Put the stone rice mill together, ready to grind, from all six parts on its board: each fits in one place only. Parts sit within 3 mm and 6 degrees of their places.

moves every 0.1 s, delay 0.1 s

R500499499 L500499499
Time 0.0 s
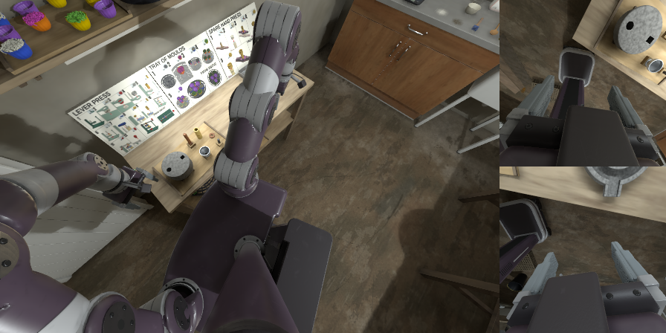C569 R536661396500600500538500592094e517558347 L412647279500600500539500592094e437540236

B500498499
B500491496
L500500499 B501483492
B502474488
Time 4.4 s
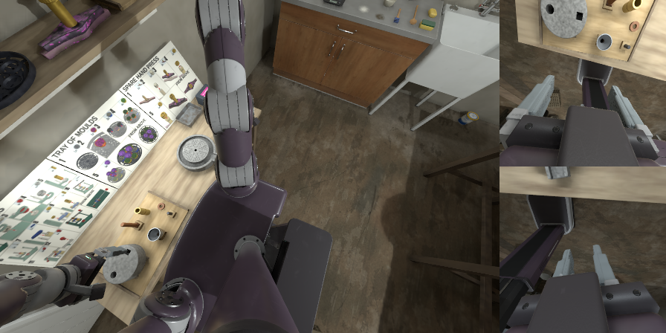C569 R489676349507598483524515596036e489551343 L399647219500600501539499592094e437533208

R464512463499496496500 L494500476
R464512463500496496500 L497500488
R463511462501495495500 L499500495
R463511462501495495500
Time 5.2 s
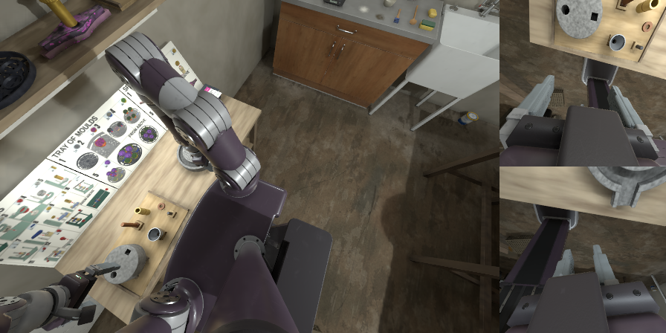C569 R456686316525596490512507599036e444562320 L397647211500600500539500592094e437533205

R462511464504496501500
R462511464504496502500
R461511464503496502500
R461512464502497503500
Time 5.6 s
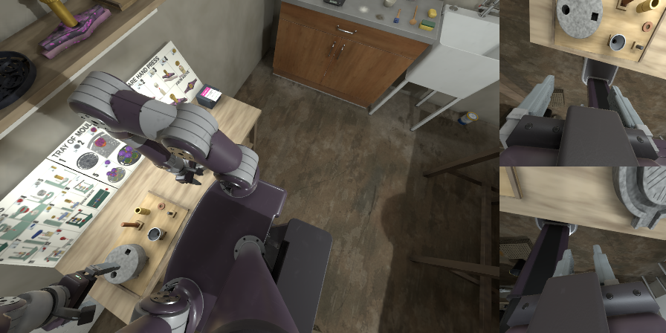C569 R443690303525597497507501600036e435565305 L397647211500600500538500592094e437533205

R461512463501497504500
R460512462500497504500
R459512461500496504500
R459512461499496504500
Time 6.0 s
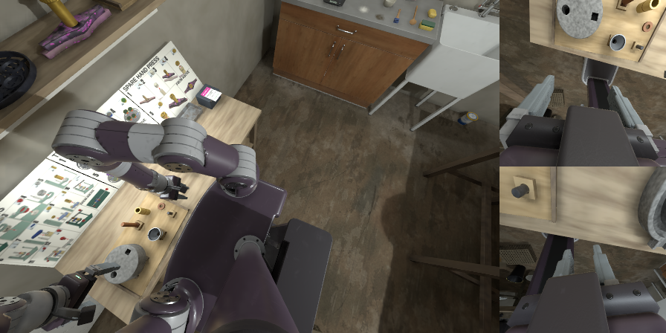C569 R424696285521598502501498600036e427572285 L397647211500600500539500592094e437533205

R459512462499497504500
R462513465498497504500
R467514470498497504500
R477514479498498503500
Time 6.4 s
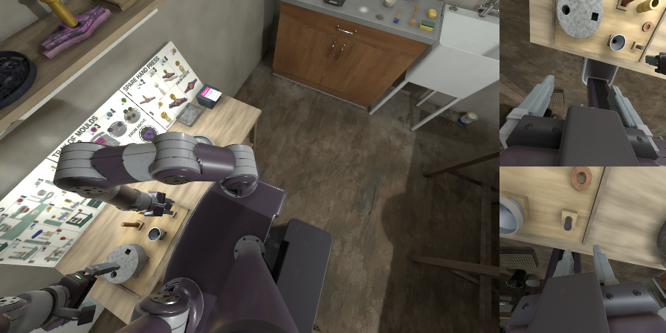C569 R410701272518598502497499600036e425578277 L397647211500600500539500592094e437533206

R486512488499498503500
R493507495499499502500
hold
hold
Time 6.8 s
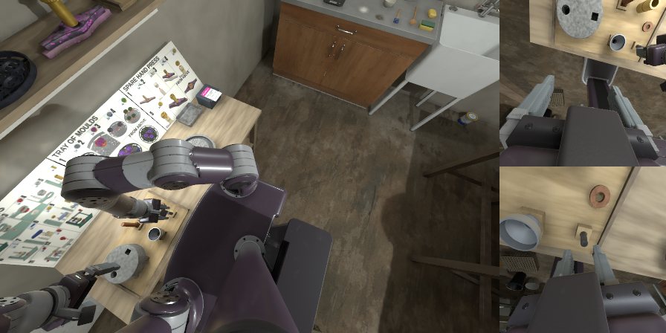C569 R405705267515599501495500600036e423585273 L397647211500600500539500592094e437533206

hold
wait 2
R502499501 L502498501
hold
hold
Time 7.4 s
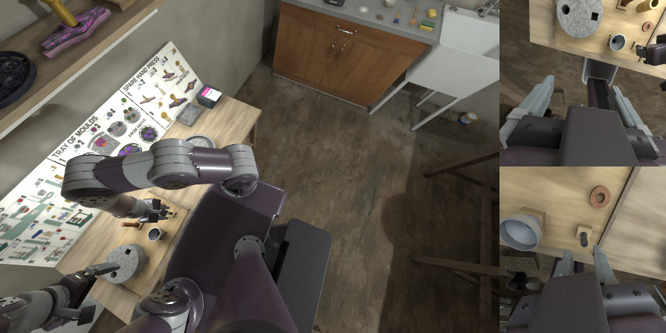C569 R405705268515599501495500600036e423585273 L397647211500600500539500592094e438533205

L502499501
R501499500
R501500500
R500506502
R500513503
R500521503
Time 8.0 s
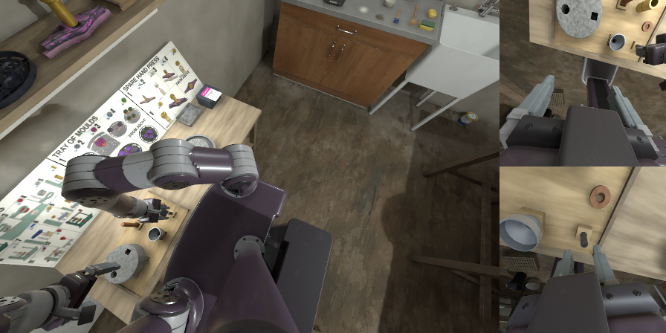C569 R405707268515599501495500600036e422587274 L397647211500600500539500592094e437533206

R500524501
R500519501
R501512501
R501505501
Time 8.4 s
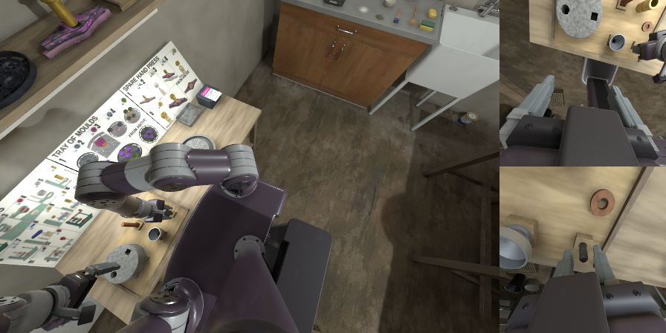C569 R404715268516599501495500600036e421594273 L397647211500600500539500592094e438533205

hold
R501499500
R501499500500500500464
hold
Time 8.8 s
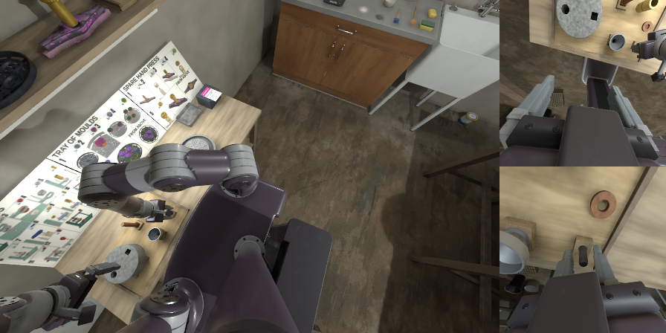C569 R404717268515599501495500600036e420595273 L397647211500600500539500592094e438533205

hold
hold
R501497501
R501492501
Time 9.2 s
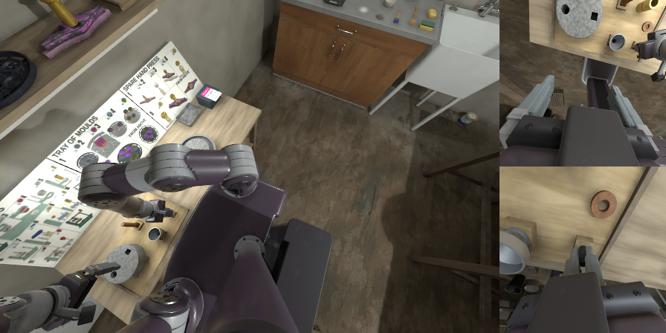C569 R404717268515599501495500600013e420595273 L397647211500600500539500592094e438533206

R500485500
R501478500
R501476500
R501480500
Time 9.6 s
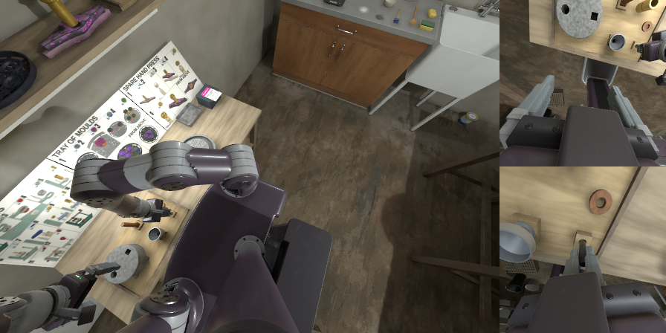C569 R404709268515599501495500600013e422588274 L397647211500600500539500592094e438533205

R501488500
R501495501
R501498501
hold
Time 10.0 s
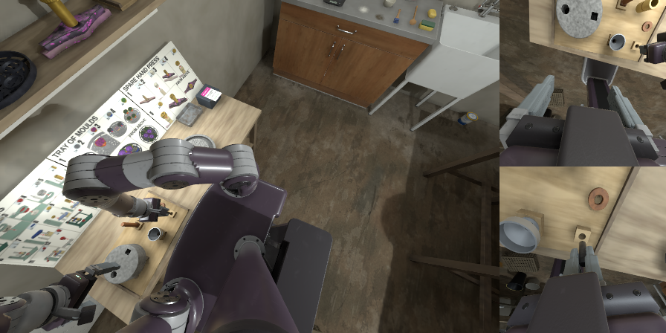C569 R404706268515599501495500600013e423585274 L397647211500600500539500592094e438533206

hold
R504498508
R506497518500499501500
R510496533
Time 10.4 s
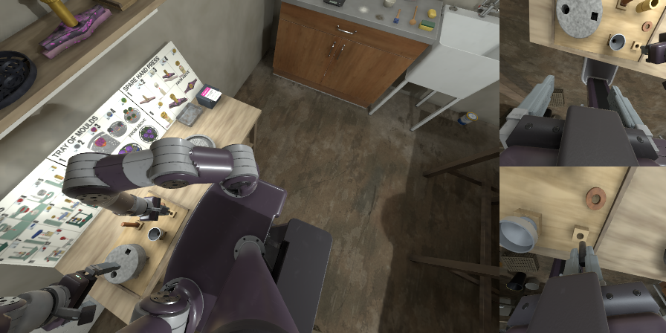C569 R405706271515599501495500600013e423585275 L397647211500600500539500592094e438533206

R512495545500499500500
R516494552500499499500
R517494554501498500500
R517494554501498500500
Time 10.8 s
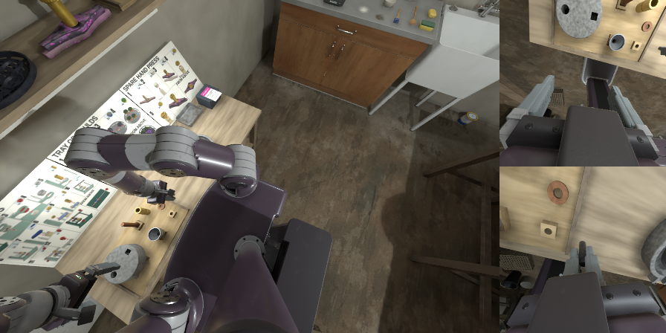C569 R410704292514599500493501600013e424580291 L397647211500600500539500592094e438533205

R517494554
R516494554501498500500
R516495553
R515495554501498500500
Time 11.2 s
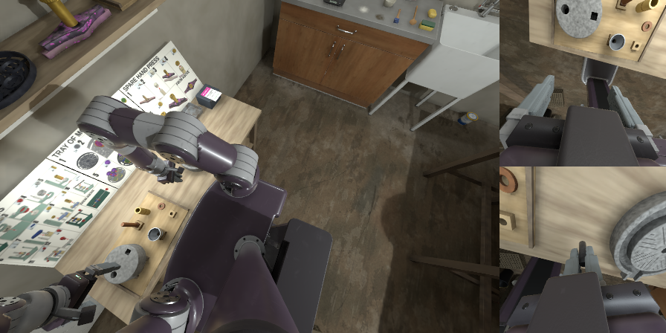C569 R416702311514599500490501600013e426578304 L397647211500600500539500592094e438533205

R514494555
R514493554502498499500
R514493552
R514494551501498500500
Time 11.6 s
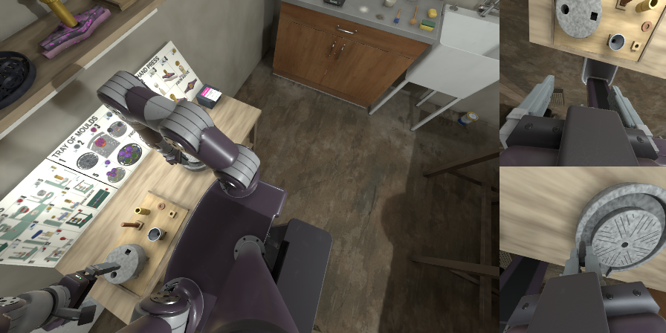C569 R421700334514599501488501599013e432577320 L397647211500600500539500592094e438533205

R514496548
R511499539501499500500
R508502528
R504506515
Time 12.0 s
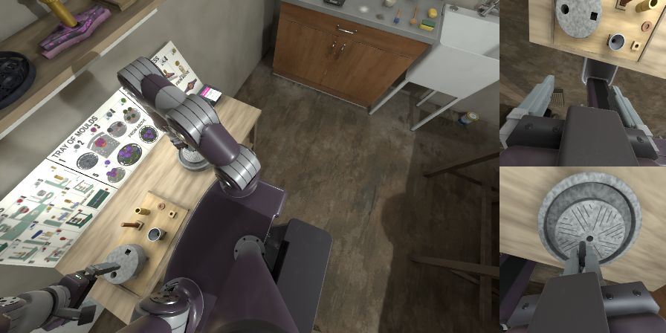C569 R426699352514599501487501599013e439578333 L397647211500600500538500592094e437533205

R501508506
R501505501
hold
hold
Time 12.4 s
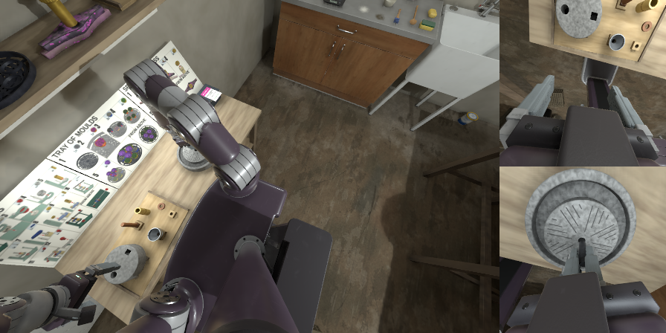C569 R427702355514599502486500599013e440581336 L397647211500600500539500592094e438533205

hold
hold
R500499499
hold
R500499499
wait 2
R501502499500499499500
R502506499
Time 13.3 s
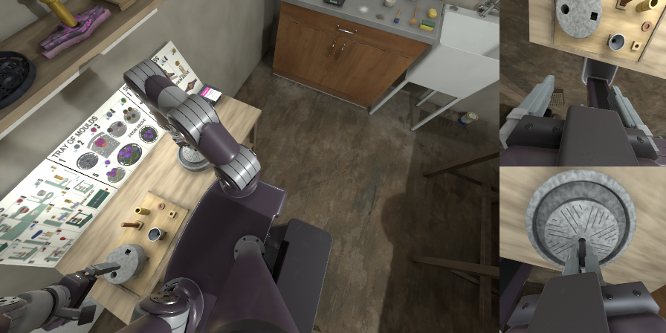C569 R426702355515599502486500599013e439581335 L397647211500600500539500592094e438533205

R502509499
R501509499
R501513499
R501516499
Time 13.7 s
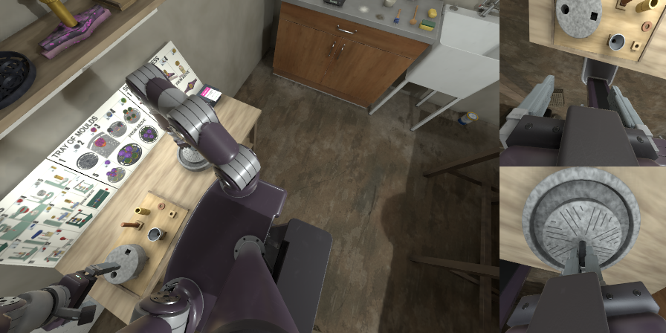C569 R427705354515599502486500599013e438584336 L397647211500600500539500592094e438533205

R501512499
R500506499
hold
R501500499
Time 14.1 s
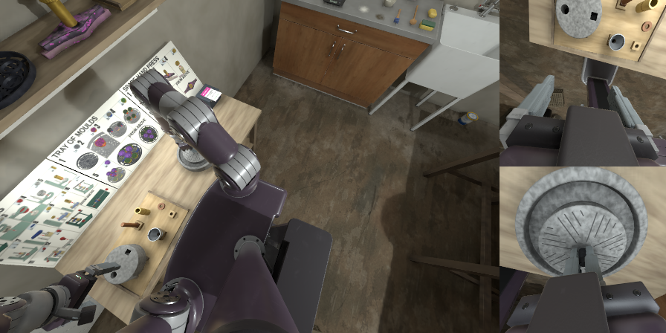C569 R427711354515599502486500599013e437589337 L397647211500600500539500592094e438533205

hold
hold
R501500499500500500517
hold
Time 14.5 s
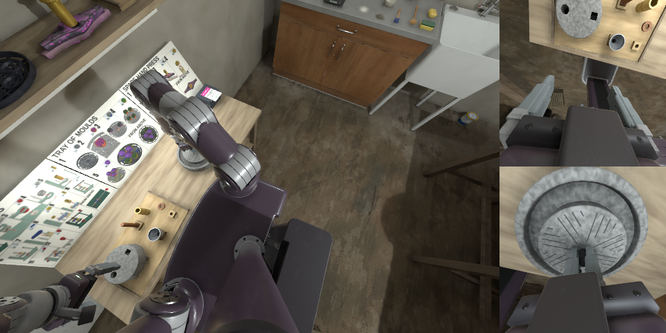C569 R427711354515599502486500599013e437589337 L397647211500600500539500592094e437533205

hold
hold
R501494500
R501486500
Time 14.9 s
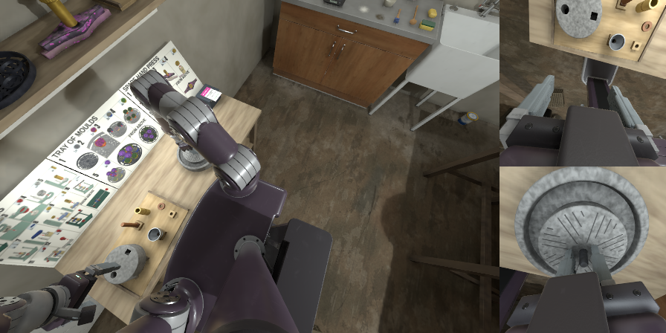C569 R427711354515599502486500599030e437589337 L397647211500600500539500592094e438533205

R499478497500499500528
R496472493500497501500
R490476481499495501500e495477487 Le500500500
R482487466499492502500
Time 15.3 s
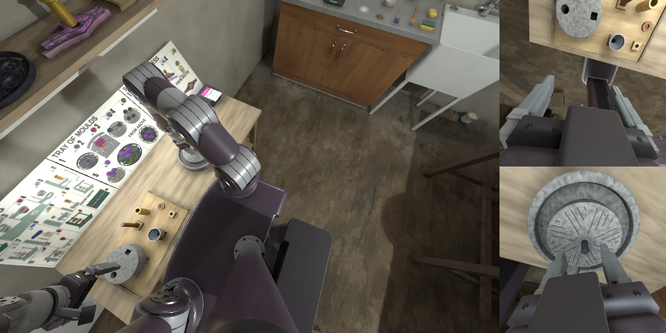C569 R425701351514599503482500598058e437580333 L397647211500600500538500592094e437533205

R476498455499490502500
R474504449498489502500
R474508448498489503500
R475510448498489503500
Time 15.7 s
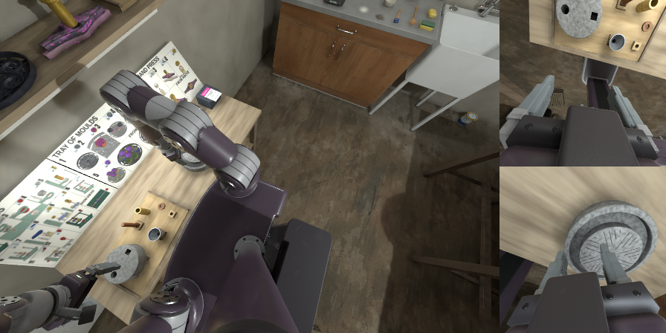C569 R416701334511599503469501595058e432579323 L397647211500600500538500592094e438533205

R475510449498489503500
R475511448498489503500
R475511448498488503500
R475509449498488504500
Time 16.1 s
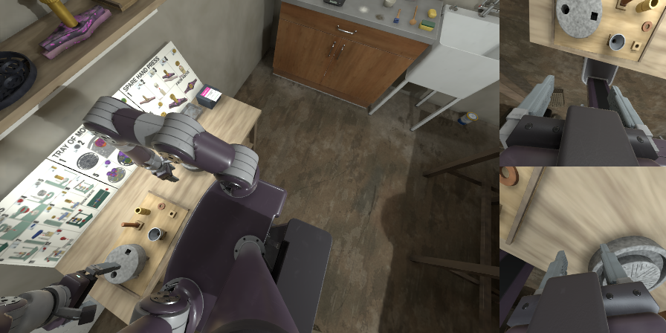C569 R404706310507600503452501588058e423584304 L397647211500600500539500592094e438533205

R476508449498489504500
R476508450498489503500
R477510452497489503500
R478512455497490503500
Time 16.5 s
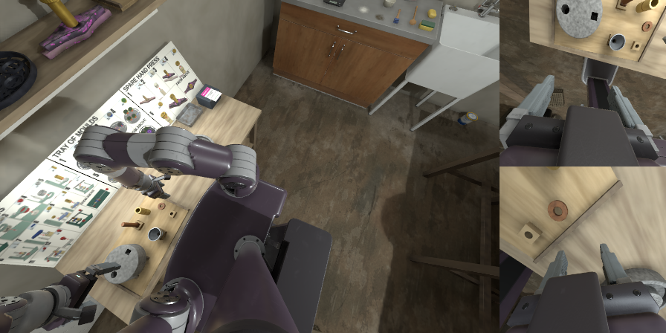C569 R395710292503600502440500580058e420587292 L397647211500600500539500592094e438533205

R482513464498492503500
R488512476499494502500
R495509488
R499504496499498501500
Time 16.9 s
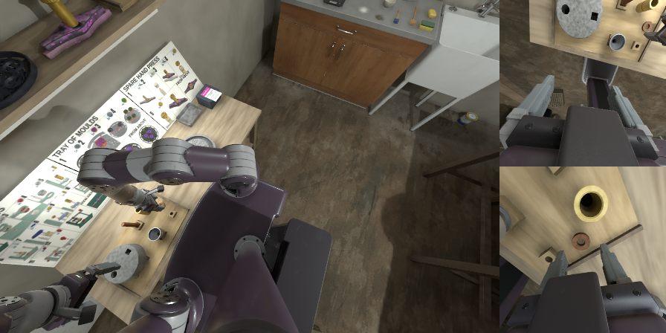C569 R388715279501600501432500573058e419595282 L397647211500600500539500592094e438533206

hold
hold
hold
hold
hold
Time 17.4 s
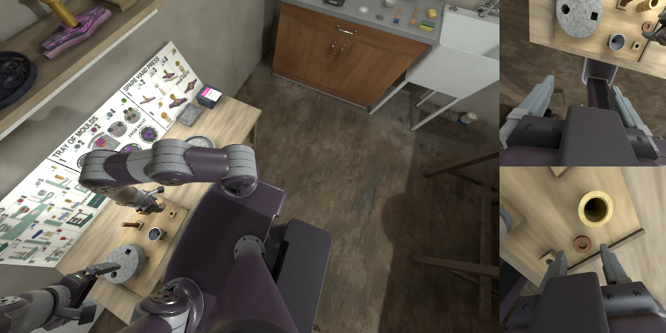C569 R388715278500600500431500573058e418595281 L397647211500600500539500592094e438533205

hold
R501499501
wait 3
R501505499
R501511499500501500500
R501517499
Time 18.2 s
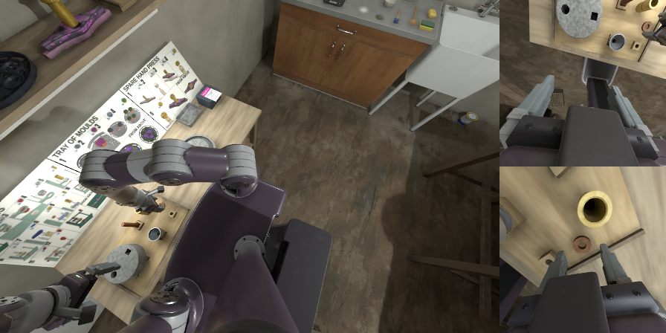C569 R388717278500600500431500573058e418598281 L397647211500600500539500592094e438533205

R500518499
R500515499
R500509500
R500504500
